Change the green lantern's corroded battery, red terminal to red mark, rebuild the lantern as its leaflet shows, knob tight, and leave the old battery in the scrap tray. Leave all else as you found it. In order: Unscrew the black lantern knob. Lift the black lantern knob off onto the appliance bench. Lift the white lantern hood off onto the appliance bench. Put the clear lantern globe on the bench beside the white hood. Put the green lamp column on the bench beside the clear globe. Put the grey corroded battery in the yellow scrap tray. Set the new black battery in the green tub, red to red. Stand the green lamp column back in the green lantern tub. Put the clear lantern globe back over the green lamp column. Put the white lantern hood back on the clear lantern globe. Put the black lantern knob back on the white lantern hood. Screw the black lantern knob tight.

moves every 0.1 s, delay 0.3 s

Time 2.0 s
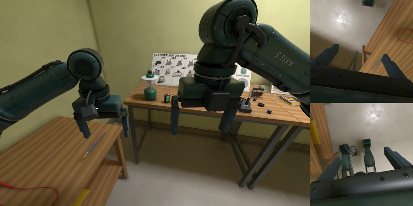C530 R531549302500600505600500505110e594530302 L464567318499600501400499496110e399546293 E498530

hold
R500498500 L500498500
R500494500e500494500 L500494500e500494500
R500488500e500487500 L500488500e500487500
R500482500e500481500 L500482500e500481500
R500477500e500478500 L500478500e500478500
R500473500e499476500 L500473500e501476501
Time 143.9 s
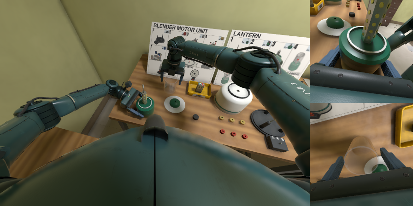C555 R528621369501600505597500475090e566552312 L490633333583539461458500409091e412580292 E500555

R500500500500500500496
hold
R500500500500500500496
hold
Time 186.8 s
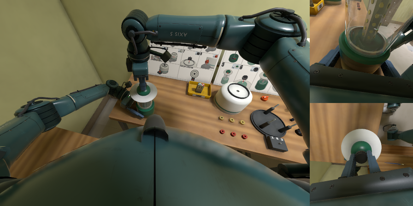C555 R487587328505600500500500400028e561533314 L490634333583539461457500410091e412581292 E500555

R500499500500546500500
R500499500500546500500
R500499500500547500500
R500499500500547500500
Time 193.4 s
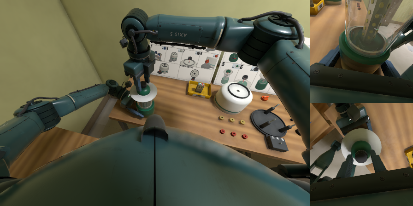C555 R493586335496600502556500583044e561535314 L490633333583539461458500409091e412580292 E500555

R500500500500500500495
hold
R500500500500500500495
hold
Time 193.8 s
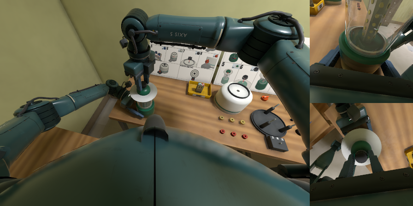C555 R493586335496600502556500583036e561535314 L490633333583539461458500409091e412580292 E500555

hold
R500500500500500500495
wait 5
R500501500
hold
hold
R500501501500510500500
R499500501500521500500
R500500500501533500500
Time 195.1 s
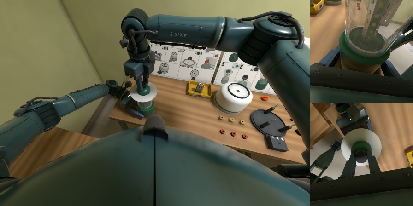C555 R492587335496600502556500583029e561535314 L490633333583539461457500409091e412580292 E500555

R500500500501542500500e500496500
R500500500500546500500
R500500500500547500500
R500501500500547500500
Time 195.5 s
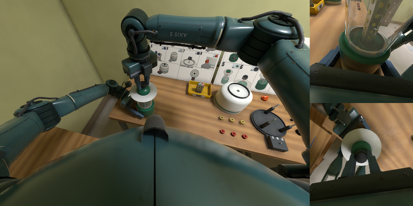C555 R493586334497600504582500557029e561534314 L490633333583539461457500409091e412580292 E500555

R500501500500546500500
R500501500500546500500
R500501500500547500500
R500501500500547500500
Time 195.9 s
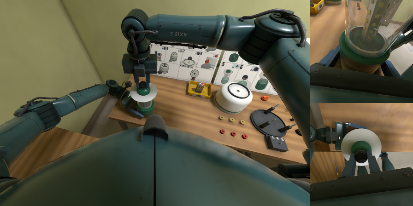C555 R493587330500600505600500491029e561534314 L490633333583539461457500410091e412580292 E500555

R501501500500547500500
R501500500500547500500
R501500500500547500500
R501500500500546500500
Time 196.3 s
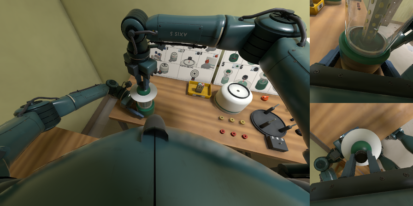C555 R490587328503600504571500429029e561533314 L490633333583539461457500410091e412580292 E500555

R501500500500547500500e499495500
R500500500500547500500
R500500500500546500500
R500500500500546500500
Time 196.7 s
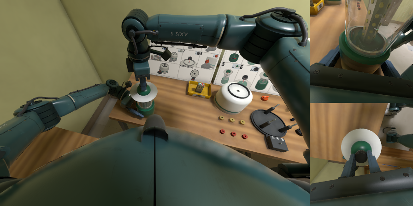C555 R487587328504600501509501400029e562533314 L490633333583539461457500410091e412580292 E500555

R500500499499547500500
R501500499500547500500
R501500499500547500500
R501500500499547500500
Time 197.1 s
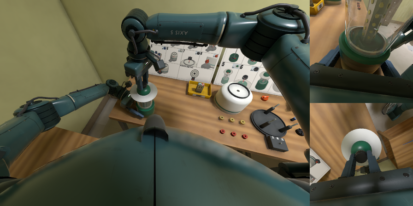C555 R484587330504600498443500418029e561531314 L490633333583539461457500410091e412580292 E500555

R500500500499546500500
R500501500500546500500
R500501499500547500500
R500501500500547500500
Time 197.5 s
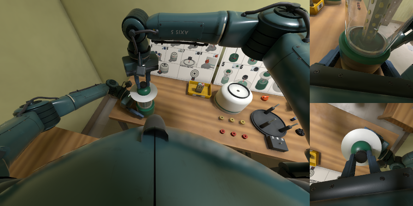C555 R484587333501600495403500475029e562531314 L490633333583539461457500410091e412580292 E500555

R500501500500547500500
R500501500500547500500
R500500499500546500500
R500500499500546500500e500493499
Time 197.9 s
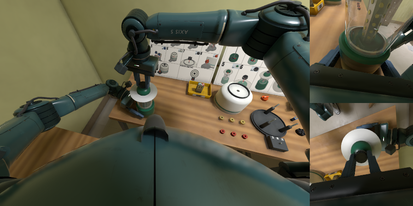C555 R485587336498600496406500534029e561530314 L490633333583539461457500410091e412580292 E500555

R500500499500545500500
R500500500500537500500
R500500500500527500500
R500500500500515500500
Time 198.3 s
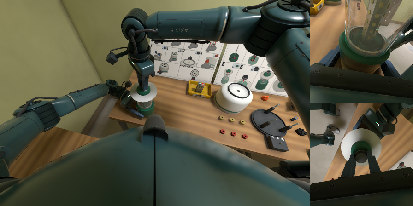C555 R488586337496600498457500591029e561528314 L490633333583539461457500410091e412580292 E500555

hold
hold
hold
R500500500500500500515
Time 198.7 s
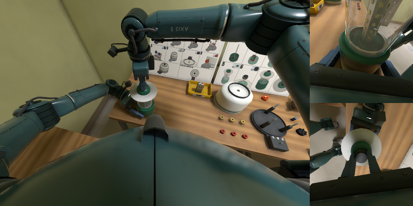C555 R490586337495600500490500600029e561527313 L490633333583539461457500410091e412580292 E500555

hold
hold
hold
R500501500500497500500
R501501500500486500500
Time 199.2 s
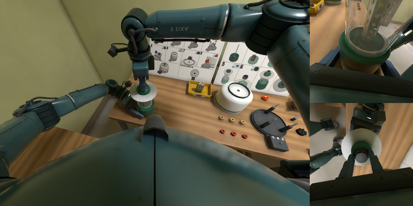C555 R490586337495600500490500600041e561527313 L490633333583539461458500409091e412580292 E500555

R501500500500474500500
R500499500500461500500
R499500500500452500500
R500500500500448500500
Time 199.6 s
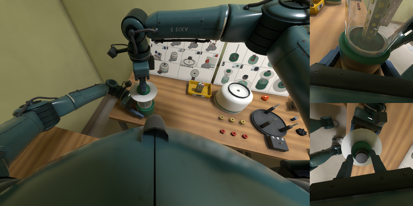C555 R489586337495600499481500598044e561527313 L490633333583539461458500409091e412580292 E500555

R500500500500447500500
R500500500500447500500
R500500500500447500500
R500500500500447500500
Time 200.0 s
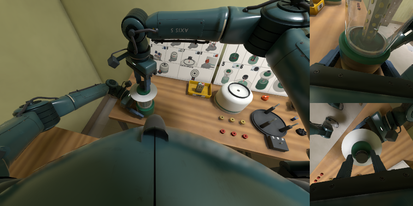C555 R486586337497600496425500566044e561528314 L490633333583539461458500409091e412580292 E500555

R500500500500447500500
R499500501500447500500
R499500501500447500500
R500500500500447500500
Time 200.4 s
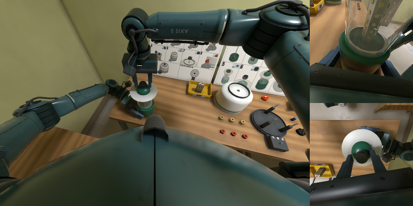C555 R484586334501600495400500493044e561530314 L490633333583539461458500409091e412580292 E500555

R500500500500447500500
R500500500500447500500
R500501500500447500500
R500501500500447500500
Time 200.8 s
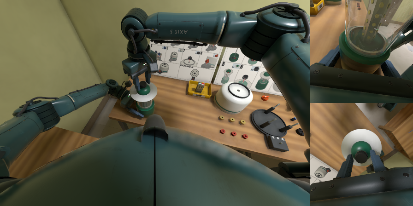C555 R484586330504600497435500424044e561531314 L490633333583539461457500409091e412580292 E500555

R500500500500447500500
R500499500500447500500
R501500500500447500500
R501500500500447500500
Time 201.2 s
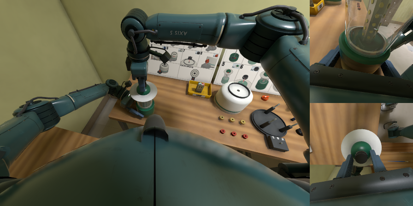C555 R487586328505600500499500400044e561532314 L490633333583539461457500409091e412580292 E500555

R500500500500447500500
R499500500500447500500
R499500500500447500500
R500500500499447500500
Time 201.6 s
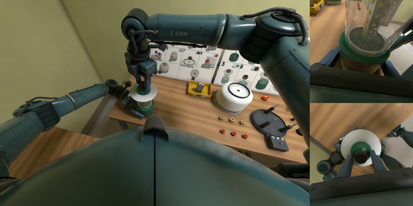C555 R491586328503600504571500429044e562533314 L490633333583539461457500409091e412580292 E500555

R500500500499447500500
R500501500500447500500
R500501500501449500500
R500500500500458500500
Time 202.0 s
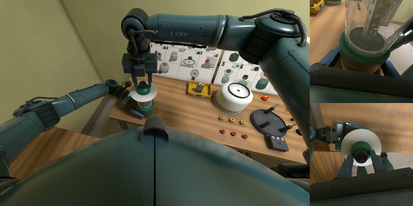C555 R493586331499600505599500511044e561534314 L490633333583539461457500409091e412580292 E500555

R500499500500470500500
R500500500500484500500
R500500500
hold
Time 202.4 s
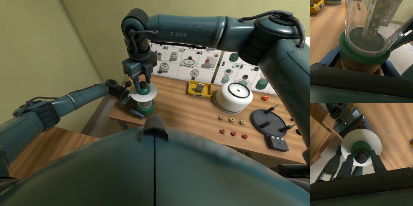C555 R493586335496600503567500574044e561534314 L490633333583539461457500409091e412580292 E500555

R500500500500500500495
hold
R500500500500500500495
hold
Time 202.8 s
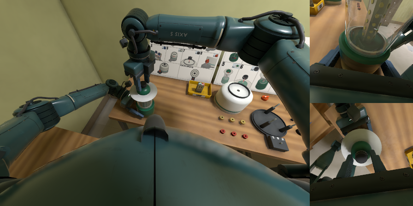C555 R492586335496600502556500583044e561534314 L490633333583539461457500409091e412580292 E500555

R500500500500500500495
hold
R500500500500500500495
hold
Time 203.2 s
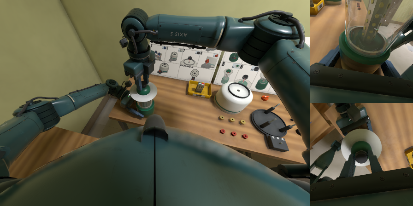C555 R492586335496600502556500583034e561534314 L490633333583539461457500409091e412580292 E500555

hold
R500500500500500500505
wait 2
R500500500500509500500
R500500500500520500500
R500500500500531500500e500496500
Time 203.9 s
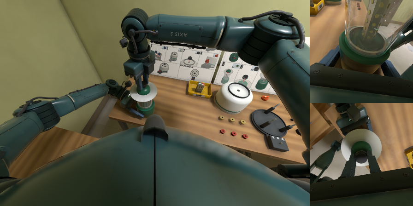C555 R492586335496600502556500583029e561534314 L490633333583539461457500409091e412580292 E500555

R500500500500539500500
R500500500500543500500
R500500500500544500500
R500500500500544500500
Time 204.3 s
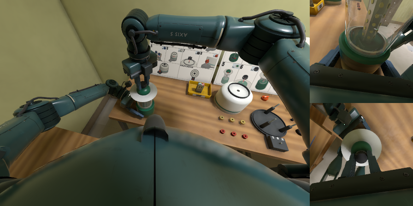C555 R493587334497600504581500559029e561534314 L490633333583539461457500410091e412580292 E500555

R500500500500544500500
R500500500500544500500
R500500500500544500500
R500500500500544500500
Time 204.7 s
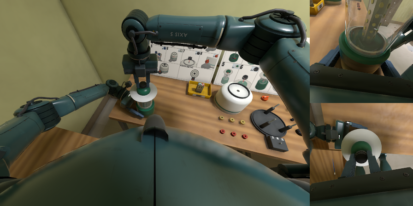C555 R493587331499600505600500506029e561534314 L490633333583539461457500410091e412580292 E500555

R500500500500544500500
R500500500500544500500
R500500500500544500500
R500500500500544500500
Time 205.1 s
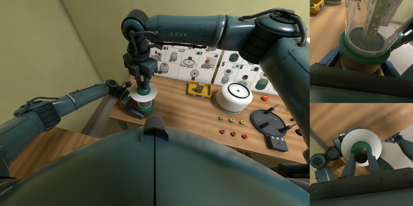C555 R491587328503600504578500437029e561533314 L490633333583539461457500410091e412580292 E500555

R500500500500544500500
R500500500500544500500
R500500500500544500500
R500500500500544500500e499496500
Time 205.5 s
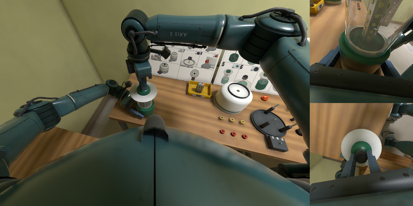C555 R488587327505600502523501403029e561533314 L490633333583539461457500410091e412580292 E500555

R500500500500544500500
R500500500500544500500
R500500500500544500500
R500500500500544500500
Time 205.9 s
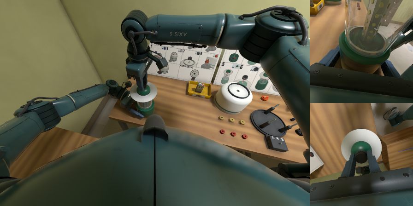C555 R485587329505600499466501406029e561532314 L490633333583539461457500410091e412580292 E500555

R500500500500544500500
R500500500500544500500
R500500499500543500500
R500500499500535500500
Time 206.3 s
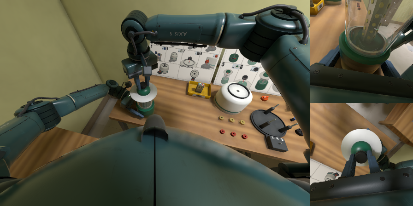C555 R483587332503600496412500453029e561532314 L490634333583539461457500410091e412580292 E500555

R500500500500525500500
R500500500500513500500
R500500500500505500500
hold
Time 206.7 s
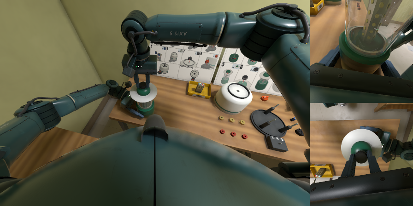C555 R484587334500600495400500508029e561531314 L490634333583539461457500410091e412580292 E500555

hold
R500500500500509500500
R500500500500519500500
R500500500500530500500
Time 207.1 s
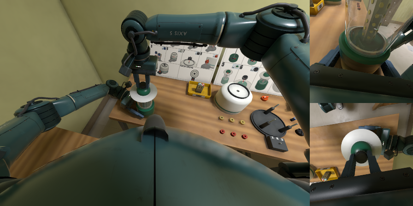C555 R484587335500600495401500516029e561531314 L490634333583539461457500410091e412580292 E500555

R500500500500539500500
R500500500500543500500e501493499
R500500499500544500500
R500500499500544500500
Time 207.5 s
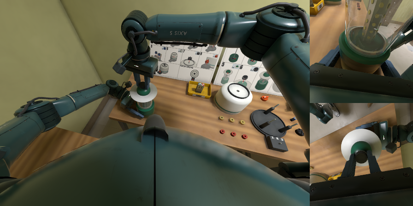C555 R485587336498600496412500548029e561531314 L490634333583539461457500410091e412580292 E500555

R500500499500542500500
R500500500500534500500
R500500500500525500500
R500500500500514500500
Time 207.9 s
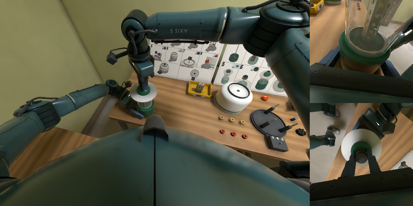C555 R488587337496600498460500592029e561528314 L490633333583539461457500410091e412580292 E500555

hold
hold
hold
R500500500500500500515
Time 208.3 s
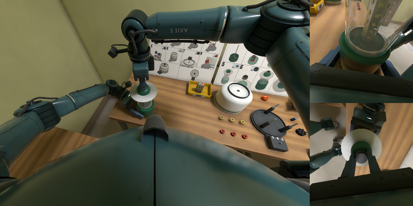C555 R490587337495600499490500599029e561528314 L490633333583539461457500410091e412580292 E500555

hold
hold
hold
R500500500500498500500
R500500500500486500500
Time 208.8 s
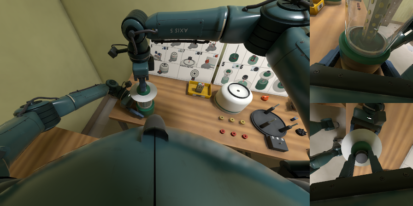C555 R490587337495600499490500600040e561528314 L490633333583539461457500410091e412580292 E500555

R501500500500473500500
R501500500500460500500
R500500500500451500500
R499500500500447500500
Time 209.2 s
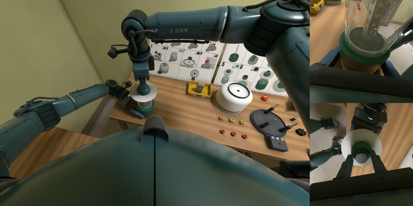C555 R489587337495600499481500598044e561528314 L490633333583539461457500410091e412580292 E500555

R499500501500446500500
R500499500500446500500
R501499500500446500500
R500500500500446500500
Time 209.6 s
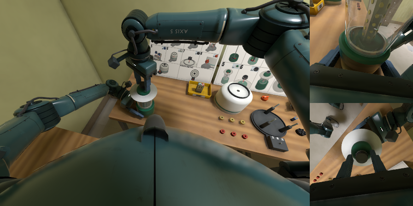C555 R486587337497600496424500565044e561529314 L490633333583539461457500410091e412580292 E500555

R500500500500446500500
R500500500500446501500
R500500500500446501500
R500500500500446500500
